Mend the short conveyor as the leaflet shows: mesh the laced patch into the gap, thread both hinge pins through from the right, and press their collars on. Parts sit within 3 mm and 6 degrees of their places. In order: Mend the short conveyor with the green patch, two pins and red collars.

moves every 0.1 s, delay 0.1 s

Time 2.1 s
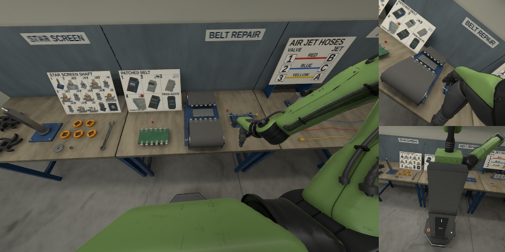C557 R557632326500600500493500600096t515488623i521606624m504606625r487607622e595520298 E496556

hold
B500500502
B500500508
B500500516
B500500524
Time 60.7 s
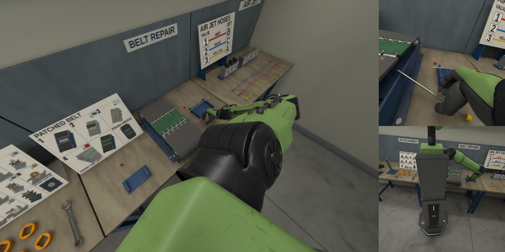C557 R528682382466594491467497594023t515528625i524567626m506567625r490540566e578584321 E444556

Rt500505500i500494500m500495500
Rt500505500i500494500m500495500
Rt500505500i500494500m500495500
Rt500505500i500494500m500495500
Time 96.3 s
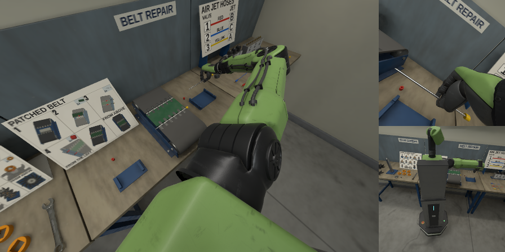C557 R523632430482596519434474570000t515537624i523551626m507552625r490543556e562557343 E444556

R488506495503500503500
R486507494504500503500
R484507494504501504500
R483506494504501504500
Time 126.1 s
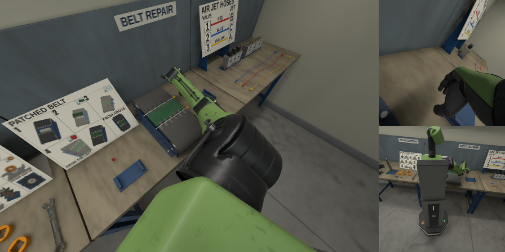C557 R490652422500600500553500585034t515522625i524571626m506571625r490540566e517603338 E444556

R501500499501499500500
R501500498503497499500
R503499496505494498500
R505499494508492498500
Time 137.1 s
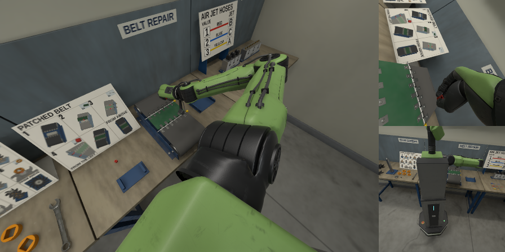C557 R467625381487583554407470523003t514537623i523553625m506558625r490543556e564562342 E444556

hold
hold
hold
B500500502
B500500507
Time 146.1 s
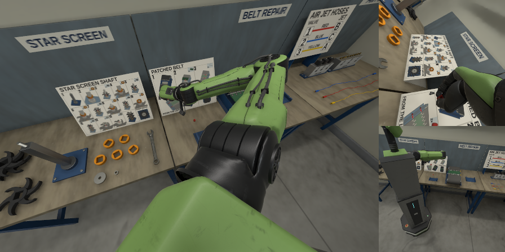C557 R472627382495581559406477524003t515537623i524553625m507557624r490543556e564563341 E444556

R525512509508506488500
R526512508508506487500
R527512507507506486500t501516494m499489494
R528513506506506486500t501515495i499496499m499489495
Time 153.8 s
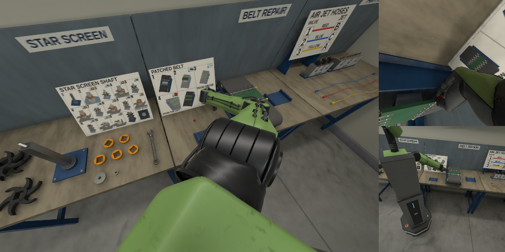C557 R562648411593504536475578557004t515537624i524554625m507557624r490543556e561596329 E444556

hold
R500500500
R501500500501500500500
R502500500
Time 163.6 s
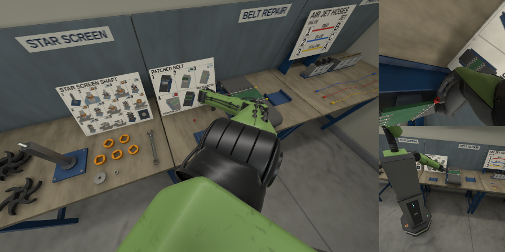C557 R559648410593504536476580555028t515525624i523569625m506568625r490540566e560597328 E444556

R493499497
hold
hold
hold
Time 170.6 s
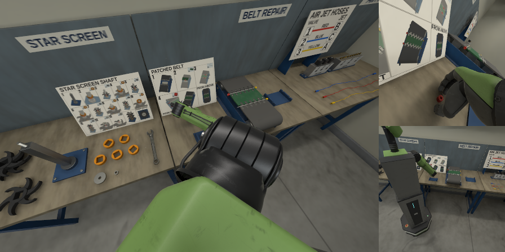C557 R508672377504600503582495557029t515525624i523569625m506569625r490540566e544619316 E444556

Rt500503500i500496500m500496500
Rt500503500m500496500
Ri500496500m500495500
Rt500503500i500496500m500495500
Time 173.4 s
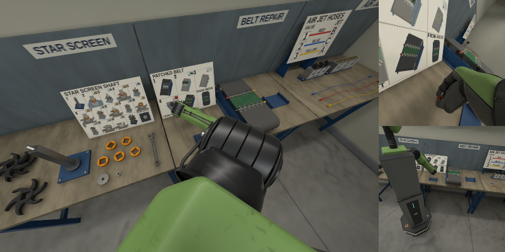C557 R508670377505600503582494557004t516535624i523555625m505554625r490543556e544617316 E444556

R501477500e501478500
R500477500e500478500
R500481500e500479499
R500488500e500483498
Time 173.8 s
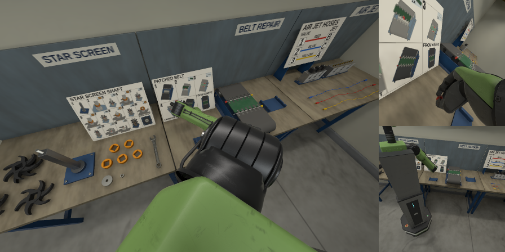C557 R508670377505600503582494557004t516535624i523555625m505554625r490543556e544617316 E444556

hold
R500499500
hold
R499499500
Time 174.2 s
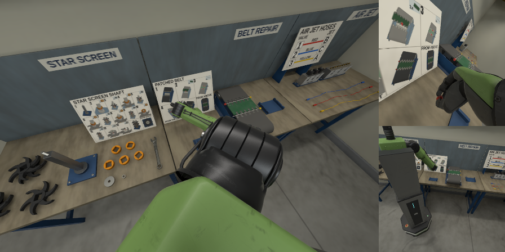C557 R508672377504600503582495557004t516535624i523555625m505554625r490543556e544619316 E444556

hold
R500500500499499500500
R502500500498497498500
R505501500496494496500
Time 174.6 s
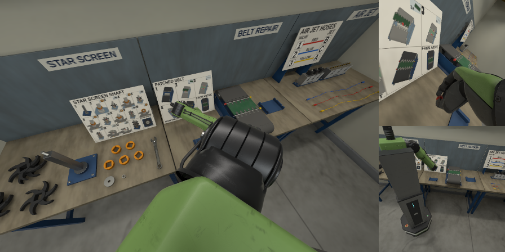C557 R508672377505600502581495558004t516535624i523555625m505554625r490543556e544619316 E444556

R508501500494491494500
R510500501492490492500
R511499501492489491500t500520493i498489496
R510500502492489492500
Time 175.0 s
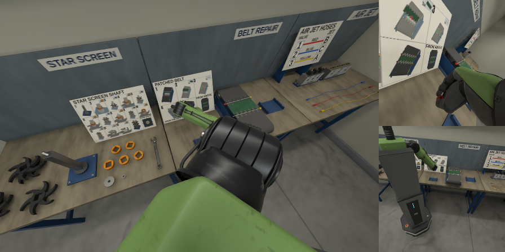C557 R512672377515599494572493569004t516535624i523555625m505554625r490543556e545618317 E444556

R510500501491489492500
R510500501491489492500
R510500501491489492500t501521492
R510500502491489492500
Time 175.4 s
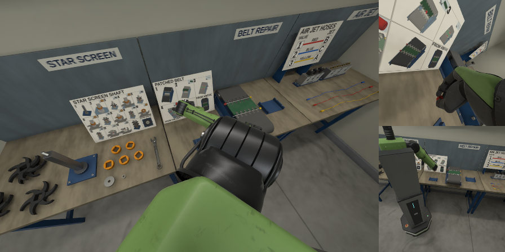C557 R518672377530594483557496582004t514535624i523554625m505555625r490543556e546616318 E444556

R510500502491489493500t502522491i498489495m500489494
R510500502491489493500
R510501501491489493500t502523491
R511501500491489493500i497489495
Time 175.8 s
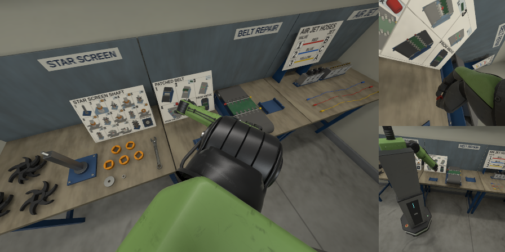C557 R523672378544587477542502591004t515536624i524554625m506555625r490543556e547615319 E444556

R511500500491489493500
R510500500491489493500
R510500500491489493500
R511500500491489493500
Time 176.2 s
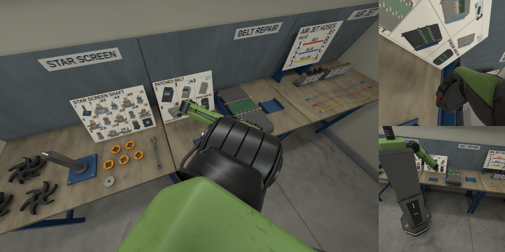C557 R528672378557578474527512595004t514535624i524554625m506555625r490543556e548614319 E444556

R511500500491489493500
R510500499490490493500
R510500499490490493500
R510500500490489493500
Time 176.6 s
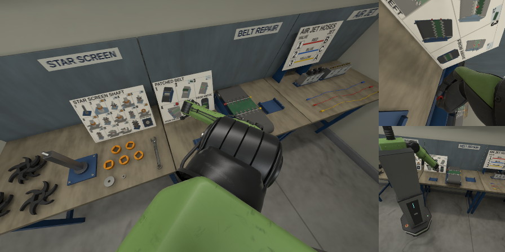C557 R533671378568569473516522596004t514535624i524554625m506555625r490543556e549614319 E444556

R511500501491489493500
R511500501491489493500
R511501501490489493500
R511502501490489493500
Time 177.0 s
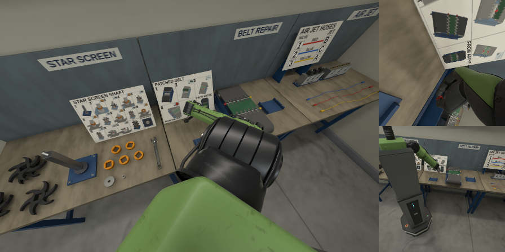C557 R538671378580556477501537593004t514535624i524554625m506555625r490543556e551613319 E444556

R511501500491489493500
R512500499491489493500
R512501499491489493500t503523490i497488495
R511501499490490493500
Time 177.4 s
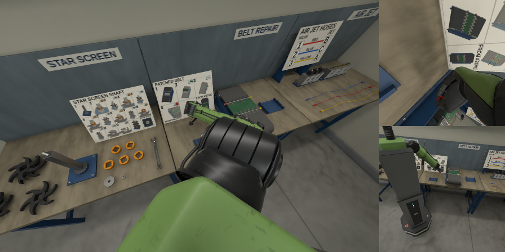C557 R544671379588544484490550586004t515535624i524554625m506555625r490543556e554612319 E444556

R511501499490490493500
R511501500490489493500
R511500500491489493500
R511500500491490493500
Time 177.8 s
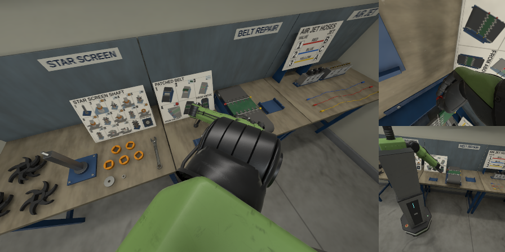C557 R549671379594532493483563576004t515536623i524554625m506555625r490543556e556611318 E444556

R512501499490490493500
R512501499490489493500
R511501499490489493500
R511500499490489493500
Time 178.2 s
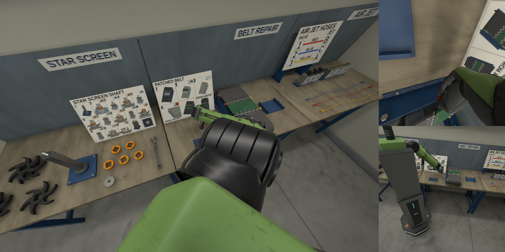C557 R554671379597522505480576562004t515536623i524554625m506555625r490543556e558611317 E444556

R511500499491490493500
R511500499491490493500
R511501499490489493500
R511501499490489493500
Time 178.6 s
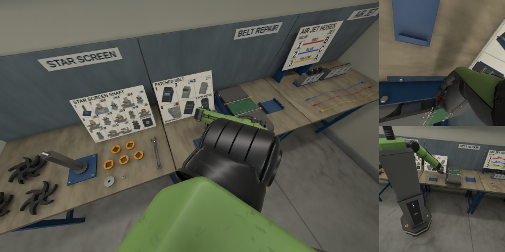C557 R558671380598514516480585549004t515536623i524554625m506555625r490543556e560610316 E444556

R511501499490490493500
R511500499491490493500
R509500499493492494500
R507500499494494496500
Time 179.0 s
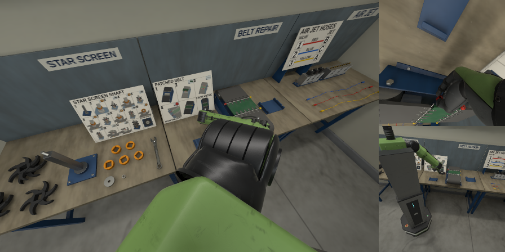C557 R563671380595507530483593534004t515536623i524555625m506555625r490543556e564608315 E444556

R505500499496496497500
R503500500498498498500
R502500500499499499500
Rt503522491i497486494
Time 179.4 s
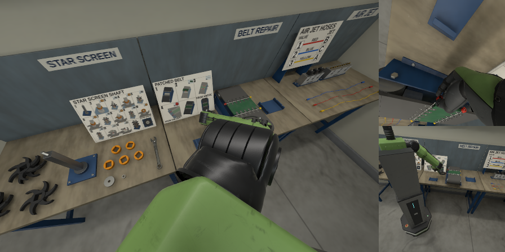C557 R565671380594505535485595528004t515536623i524555625m506555625r490543556e565608314 E444556

hold
hold
R502500502502500501500
R504500504503500502500
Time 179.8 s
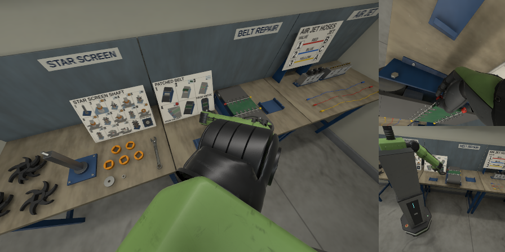C557 R565671380594505535485595528003t515536624i524554625m506555625r490543556e565607314 E444556

R506500504504500502500
R507501503504500503500
R506501502504499503500
R505500502503499502500
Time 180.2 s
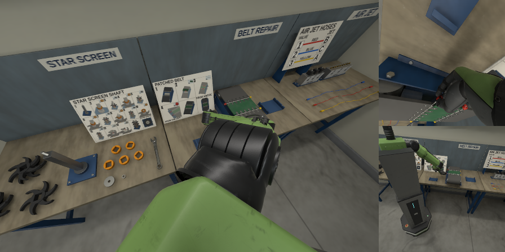C557 R568672382593506536481592534003t515536624i524554625m506555625r490543556e568605315 E444556

R503499502502500501500
hold
R501500500
hold
hold
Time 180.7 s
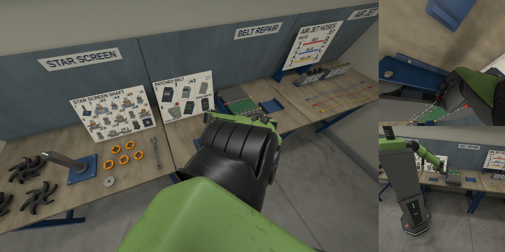C557 R569671382593506536480591536003t515536624i524554625m506555625r490543556e568604315 E444556

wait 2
R501500500
R502499500501500501500t503522491i496486493
R502499500
R502500500
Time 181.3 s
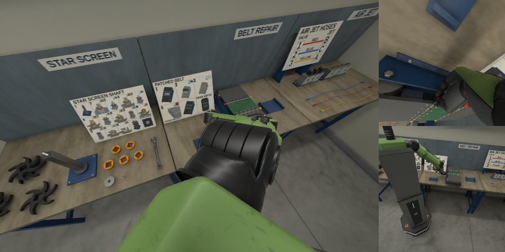C557 R570671382593506536480591537003t515536624i524554625m506555625r490543556e569604315 E444556

R502500500500500500500
hold
hold
R500500500
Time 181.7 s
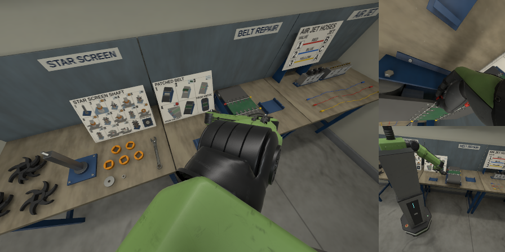C557 R570671382593506536480591537003t515536624i524553624m506555625r490543556e569603315 E444556

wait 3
R501500500
R502499500501500500500
R503499500
R503500500501500501500
R503500501
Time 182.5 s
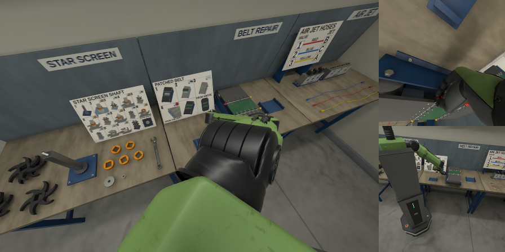C557 R571671383593506536480590538003t515536624i524553624m506555625r490543556e570603315 E444556

hold
R501499501500500500500
hold
hold
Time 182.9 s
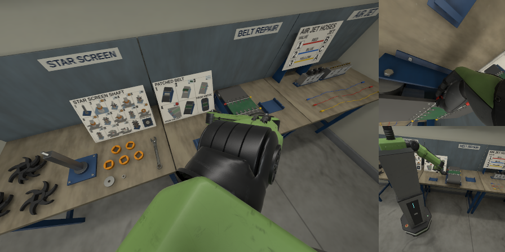C557 R572671383593506536479590539003t515536624i524553624m506554625r490543556e570602315 E444556

hold
R501500500
R502501500
R502500501
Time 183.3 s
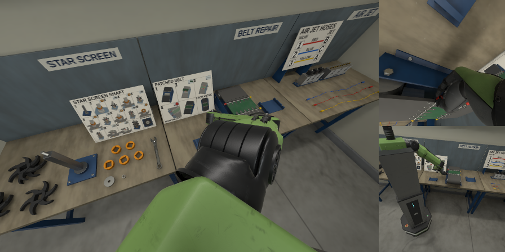C557 R573672383593506536479590539003t515536624i524553624m506554625r490543556e570602315 E444556

R502500501t504523491i496486494
R502500501501500501500
R502500500
R501500500500500500500
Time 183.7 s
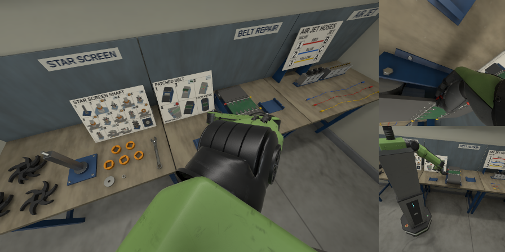C557 R573672383593506536479589539003t516535624i525553625m506554625r490543556e571602315 E444556

hold
hold
Rt503516495i496491496m500493497
R501500500
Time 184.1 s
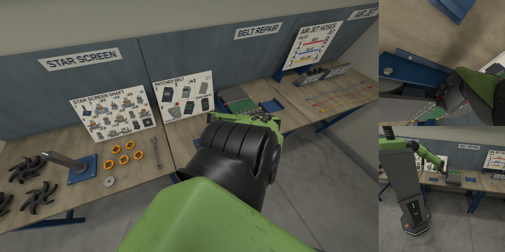C557 R573672383593506536479590539004t516535624i524553625m506554625r490543556e571602315 E444556

hold
R502500501t503517494
R502499501501500500500
Rt502518493
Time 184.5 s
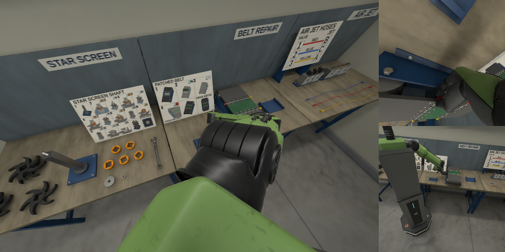C557 R574671384593506536479589540004t517535624i523555625m506554625r490543556e571601315 E444556

Rt502520492i498488495m500492496
Rt502522491i497486494m500491495
Rt502523490m500490495
hold
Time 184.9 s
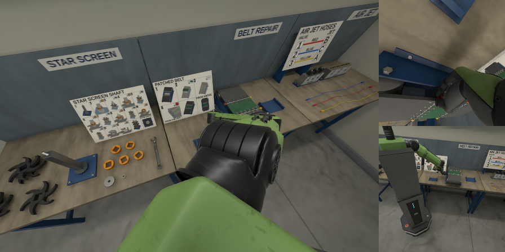C557 R574671384593506536479589540004t517535624i523555625m506554625r490543556e571601315 E444556

R502501499m499491495
hold
hold
R500501499499500500500t500523491
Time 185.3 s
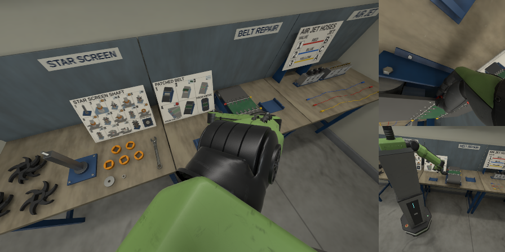C557 R574671384593506536479589540004t517536624i522555625m506554625r490543556e571601315 E444556

R498502498
R497502498499501500500
R496501497
R495500497499500500500
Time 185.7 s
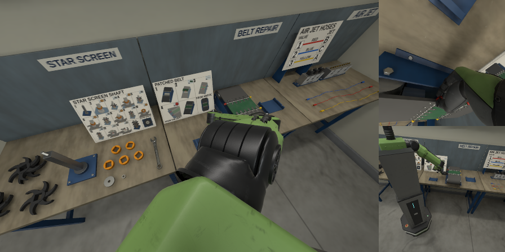C557 R573672383593506536479590539004t515535624i522554625m506554625r490543556e570602315 E444556

R496500497
hold
hold
R500500499
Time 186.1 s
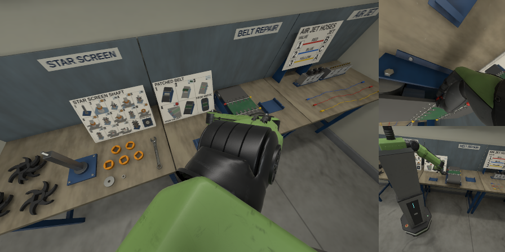C557 R572672383593506536479590538004t515535624i522554625m506555625r490543556e570602315 E444556

R501499500
R502499500501500500500
hold
R502500500
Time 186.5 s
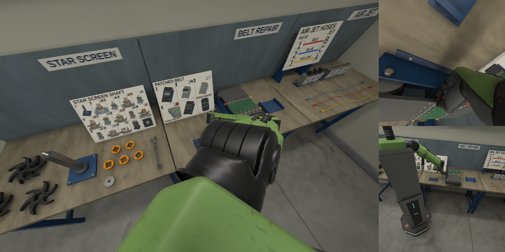C557 R573671383593506536479590539004t515535624i522554625m506555625r490543556e571602315 E444556

R501500500
hold
hold
Rt501512496i499493497m500495497
Rt500499500i500499500m500499500
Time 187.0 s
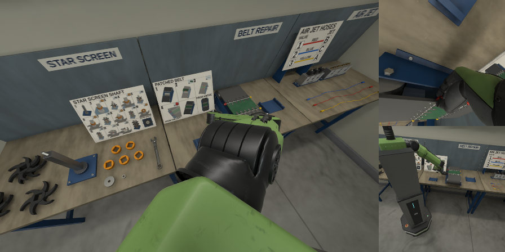C557 R573672383593506536479590539004t515535624i522554625m506555625r490543556e571602315 E444556

Rt500499500i500501500m500501500
Rt500498500i500503500m500503500
Rt500497500i500504500m500504500
Rt500493500i500510500m500510500r500499502
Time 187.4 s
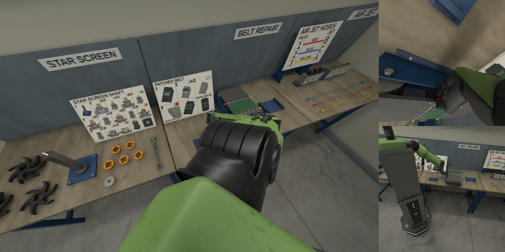C557 R573672383593506536479590539009t515533624i523556625m506557625r490543556e571602315 E444556

Rt500493500i500511500m500512500r500499505
Ri501508500m500508500r500499505
Ri501503500r500499506
Rm501500500r500499505
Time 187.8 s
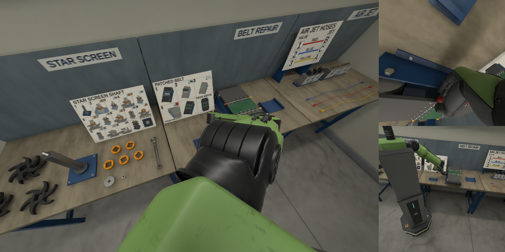C557 R573672383593506536479590539027t515526624i523567625m506568625r490542560e571602315 E444556

R499500500i501502500r500499504
R498500499
R495500498499500500500i501503500
R493500498498500500500i501503501
